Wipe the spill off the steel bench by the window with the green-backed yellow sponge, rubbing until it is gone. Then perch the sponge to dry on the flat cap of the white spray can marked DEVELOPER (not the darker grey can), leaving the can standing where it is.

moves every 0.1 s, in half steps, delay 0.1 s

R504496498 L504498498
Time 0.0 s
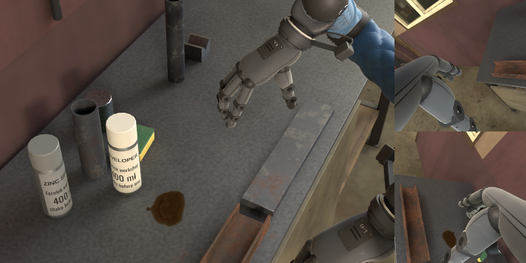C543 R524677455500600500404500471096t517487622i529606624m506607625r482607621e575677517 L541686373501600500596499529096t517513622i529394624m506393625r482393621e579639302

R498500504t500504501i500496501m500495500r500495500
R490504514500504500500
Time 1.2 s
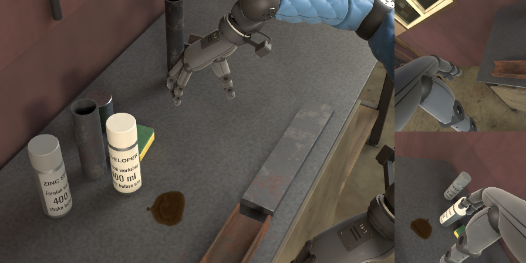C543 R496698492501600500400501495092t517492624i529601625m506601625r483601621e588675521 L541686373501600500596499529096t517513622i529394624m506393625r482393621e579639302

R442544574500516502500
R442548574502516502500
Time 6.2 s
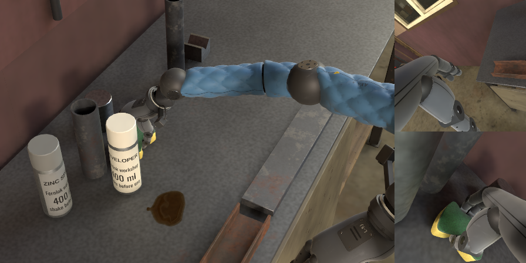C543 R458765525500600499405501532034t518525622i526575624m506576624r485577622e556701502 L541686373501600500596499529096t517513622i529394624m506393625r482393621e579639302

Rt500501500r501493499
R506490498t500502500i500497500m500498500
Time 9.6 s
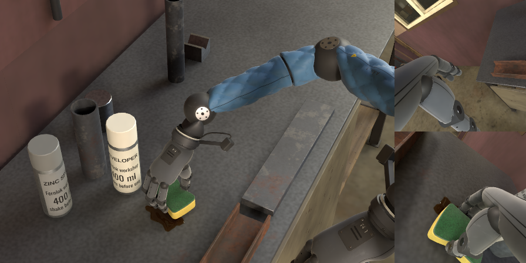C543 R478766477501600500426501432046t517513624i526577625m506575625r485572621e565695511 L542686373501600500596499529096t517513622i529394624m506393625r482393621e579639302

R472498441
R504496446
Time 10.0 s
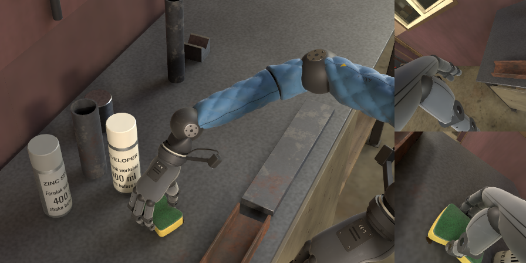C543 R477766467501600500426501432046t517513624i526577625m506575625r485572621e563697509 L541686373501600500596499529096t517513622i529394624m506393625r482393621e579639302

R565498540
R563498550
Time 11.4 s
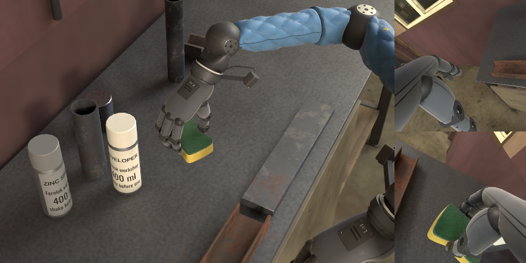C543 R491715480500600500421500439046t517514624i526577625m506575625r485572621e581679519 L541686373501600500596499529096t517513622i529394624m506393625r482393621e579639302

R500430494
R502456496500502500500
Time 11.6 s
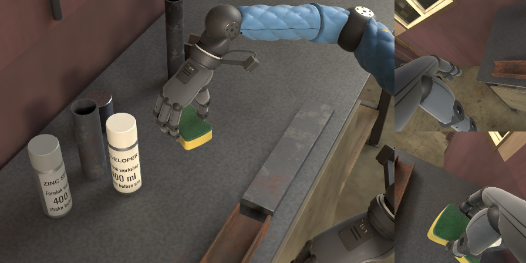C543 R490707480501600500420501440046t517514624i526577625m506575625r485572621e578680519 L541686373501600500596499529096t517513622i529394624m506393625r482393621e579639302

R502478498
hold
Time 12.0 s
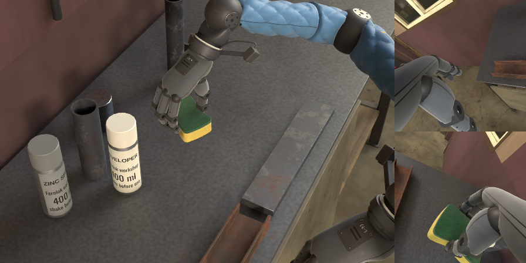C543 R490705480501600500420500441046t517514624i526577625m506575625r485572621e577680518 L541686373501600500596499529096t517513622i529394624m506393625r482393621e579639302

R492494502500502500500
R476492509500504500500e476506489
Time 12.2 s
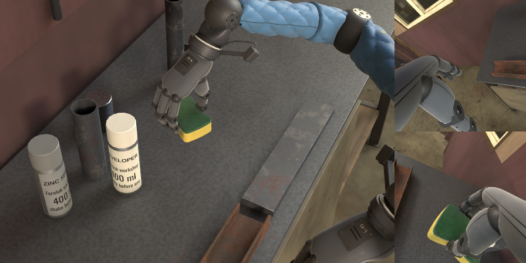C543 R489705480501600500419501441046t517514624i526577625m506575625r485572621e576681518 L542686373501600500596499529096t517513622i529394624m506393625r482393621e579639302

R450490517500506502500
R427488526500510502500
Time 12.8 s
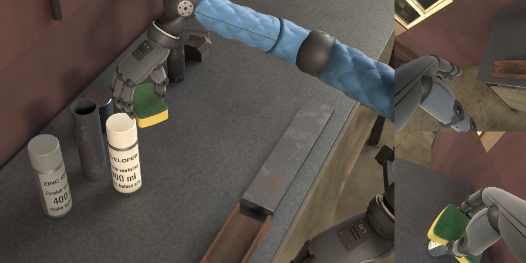C543 R464704490501600499413500451046t518514624i526577625m506575625r485572621e554685503 L541686373501600500596499529096t517513622i529394624m506393625r482393621e579639302

R447508521
R470506513502504502500
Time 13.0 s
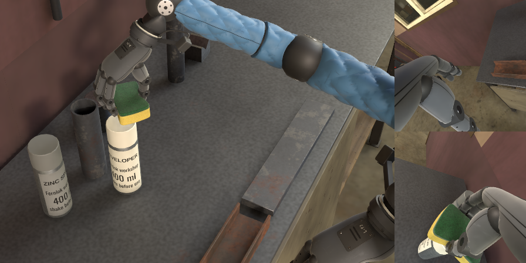C543 R457705492501600499411500454046t518514624i526577625m506575625r485572621e548683498 L541686373501600500596499529096t517513622i529394624m506393625r482393621e579639302

R488502506502504502500
hold
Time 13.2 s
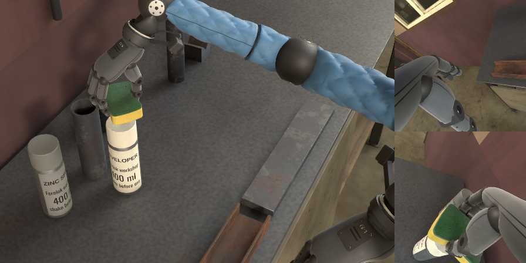C543 R455706493501600500411500455046t518514624i526577625m506575625r485572621e547682496 L541686373501600500596499529096t517513622i529394624m506393625r482393621e579639302

hold
hold
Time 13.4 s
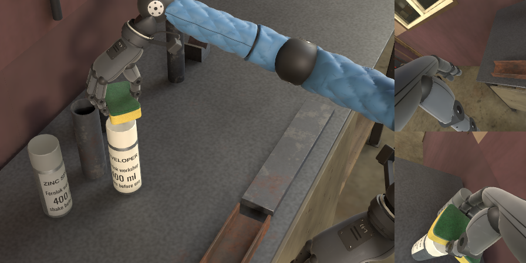C543 R455706493500600500411500455046t518514624i526577625m506575625r485572621e547682496 L542686373501600500596499529096t517513622i529394624m506393625r482393621e579639302

R502506498
R502516500
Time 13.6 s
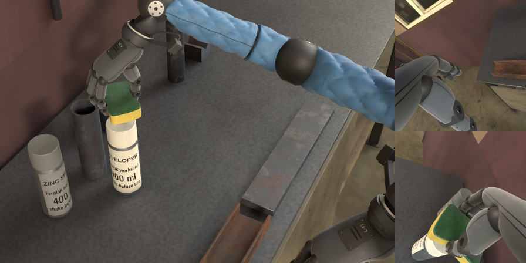C543 R455707493500600500411500455046t518514624i526577625m506575625r485572621e547683496 L541686373501600500596499529096t517513622i529394624m506393625r482393621e579639302

R502524500
R502528500
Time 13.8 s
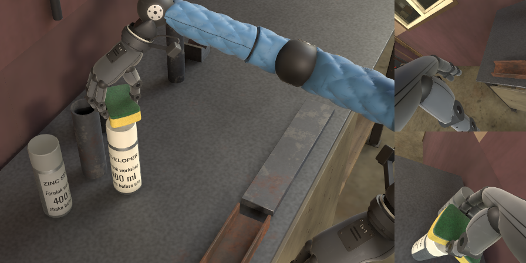C543 R455710494500600500411500455046t518514624i526577625m506575625r485572621e547684496 L541686373501600500596499529096t517513622i529394624m506393625r482393621e579639302

R504526500
R504520500
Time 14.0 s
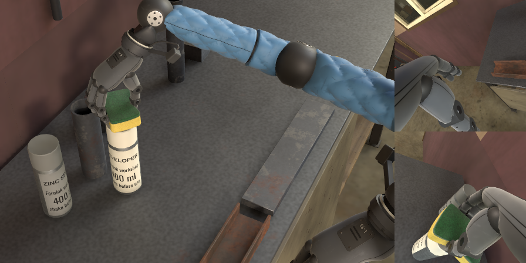C543 R454713494500600500411500455046t518514624i526577625m506575625r485572621e548686497 L541686373501600500596499529096t517513622i529394624m506393625r482393621e579639302

hold
R504500498
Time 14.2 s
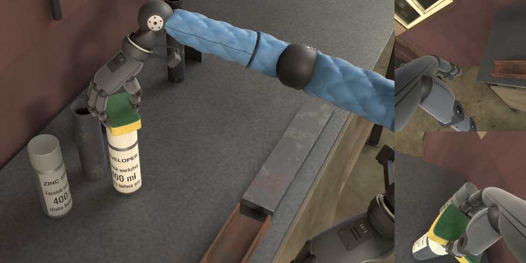C543 R454715494500600500411500455046t518514624i526577625m506575625r485572621e548686497 L541686373501600500596499529096t517513622i529394624m506393625r482393621e579639302

hold
hold
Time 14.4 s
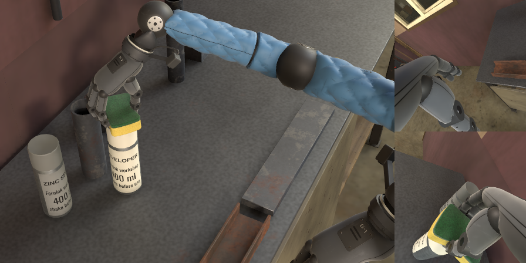C543 R454715494500600500411500455046t518514624i526577625m506575625r485572621e548686497 L541686373501600500596499529096t517513622i529394624m506393625r482393621e579639302

Rt499504500i500500499m500501500r500500501
Rt499494501i501510501m500511501r499512502
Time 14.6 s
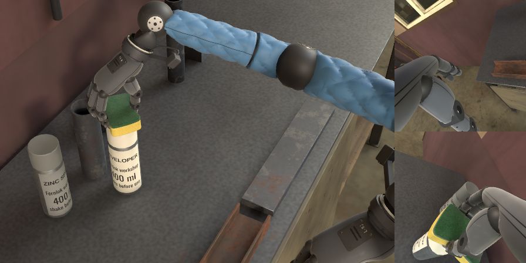C543 R454715494500600500411500455047t517513624i526577625m506576625r485572622e548686497 L541686373501600500596499529096t517513622i529394624m506393625r482393621e579639302

Rt499483500i502520500m500521500r498519502
Rt500481499m500522500r498523499
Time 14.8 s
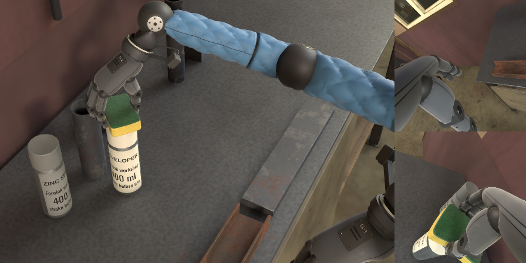C543 R454715494500600500411500455064t517506625i527587626m506586626r484583623e548686497 L541686373501600500596499529096t517513622i529394624m506393625r482393621e579639302

Rt500484498i501514499m500516499r498520497
Rt500493499m500507499r499511498
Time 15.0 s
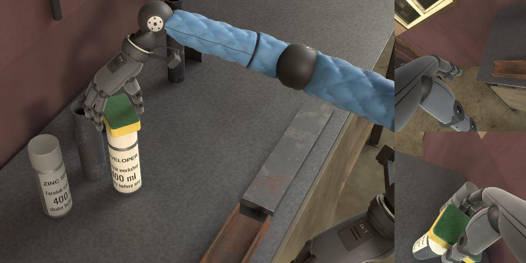C543 R454715494500600500411500455089t517493624i528598625m506599625r483597622e548686497 L541686373501600500596499529096t517513622i529394624m506393625r482393621e579639302

hold
hold
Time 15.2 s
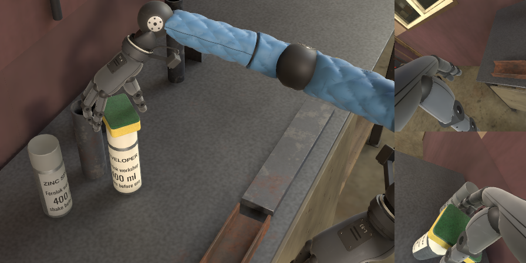C543 R454715494500600500411500455093t517492623i529601625m506601624r483601621e548686497 L541686373501600500596499529096t517513622i529394624m506393625r482393621e579639302

hold
hold
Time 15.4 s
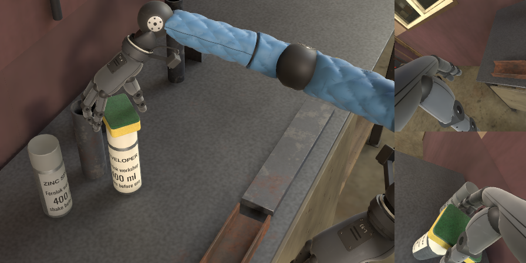C543 R454715494500600500411500455093t517492623i529601625m506601624r483601621e548686497 L541686373501600500596499529096t517513622i529394624m506393625r482393621e579639302

R506484498
R506466498
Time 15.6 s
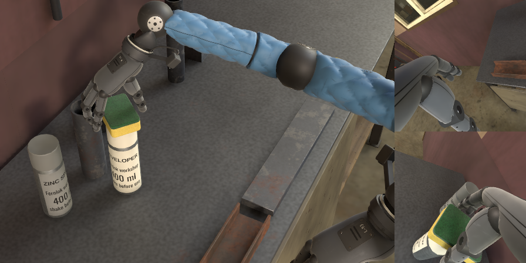C543 R454714494500600500411500455093t517492623i529601625m506601624r483601621e548686497 L541686373501600500596499529096t517513622i529394624m506393625r482393621e579639302

R504438498
R506416496
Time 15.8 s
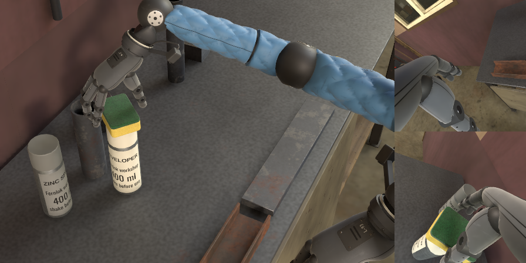C543 R454708494500600500411500455093t517492623i529601625m506601624r483601621e547683496 L541686373501600500596499529096t517513622i529394624m506393625r482393621e579639302

R522406489
R540408487
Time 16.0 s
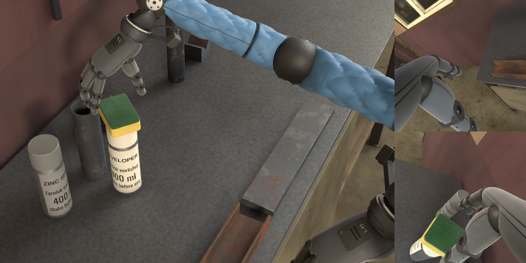C543 R456698493500600500411500455093t517492623i529601625m506601624r483601621e546679495 L541686373501600500596499529096t517513622i529394624m506393625r482393621e579639302

R562430482
R577458478
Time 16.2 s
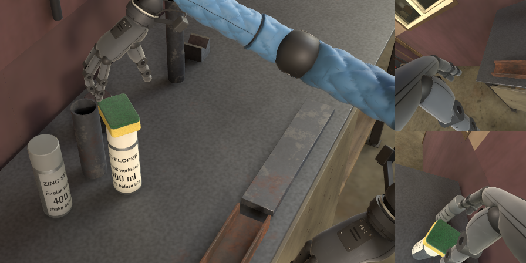C543 R462690491500600500411500455093t517492623i529601625m506601624r483601621e549678498 L541686373501600500596499529096t517513622i529394624m506393625r482393621e579639302

R566478482
R542486487
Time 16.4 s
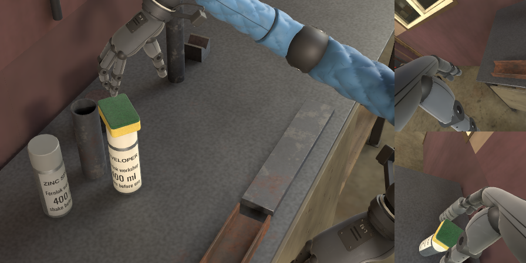C543 R469687490500600501410500455093t517492623i529601625m506601624r483601621e554680504 L542686373501600500596499529096t517513622i529394624m506393625r482393621e579639302

R520492489
hold
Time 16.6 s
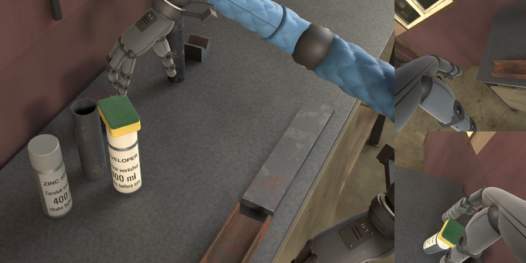C543 R471687489500600500410500455093t517492623i529601625m506601624r483601621e556680505 L542686373501600500596499529096t517513622i529394624m506393625r482393621e579639302

hold
hold
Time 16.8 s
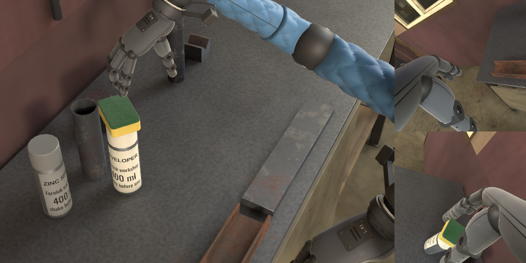C543 R471687489500600500411500455093t517492623i529601625m506601624r483601621e556680505 L541686373501600500596499529096t517513622i529394624m506393625r482393621e579639302

hold
hold
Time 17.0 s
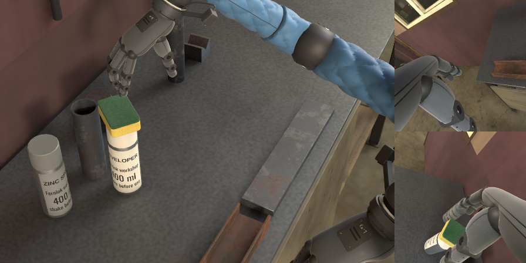C543 R471687489500600500411500455093t517492623i529601625m506601624r483601621e556680505 L541686373501600500596499529096t517513622i529394624m506393625r482393621e579639302

hold
hold
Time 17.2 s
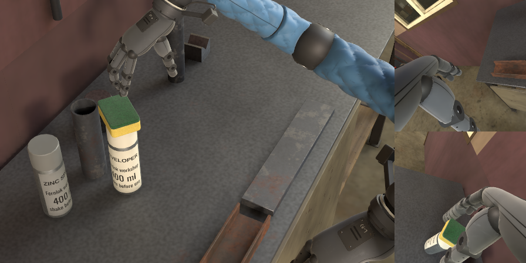C543 R471687489500600500411500455093t517492623i529601625m506601624r483601621e556680505 L541686373501600500596499529096t517513622i529394624m506393625r482393621e579639302

hold
hold
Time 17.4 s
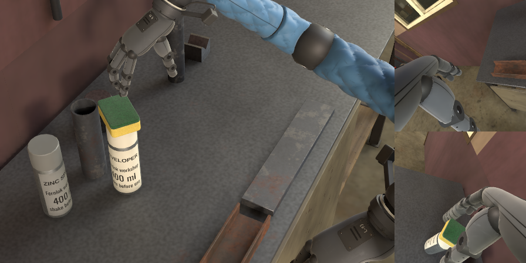C543 R471687489500600500411500455093t517492623i529601625m506601624r483601621e556680505 L541686373501600500596499529096t517513622i529394624m506393625r482393621e579639302

hold
hold
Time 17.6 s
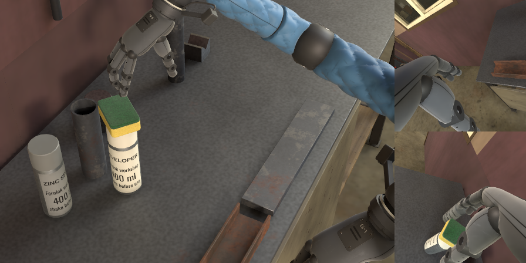C543 R471687489500600500411500455093t517492623i529601625m506601624r483601621e556680505 L541686373501600500596499529096t517513622i529394624m506393625r482393621e579639302

hold
hold
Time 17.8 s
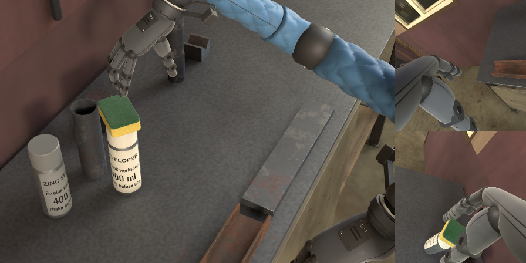C543 R471687489500600500411500455093t517492623i529601625m506601624r483601621e556680505 L541686373501600500596499529096t517513622i529394624m506393625r482393621e579639302

hold
hold
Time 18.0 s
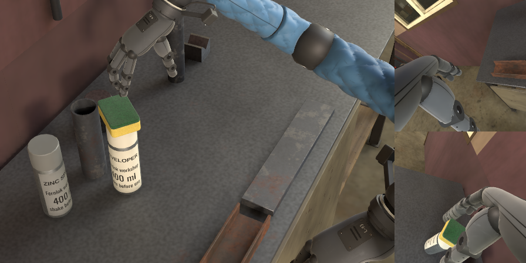C543 R471687489500600500411500455093t517492623i529601625m506601624r483601621e556680505 L541686373501600500596499529096t517513622i529394624m506393625r482393621e579639302

hold
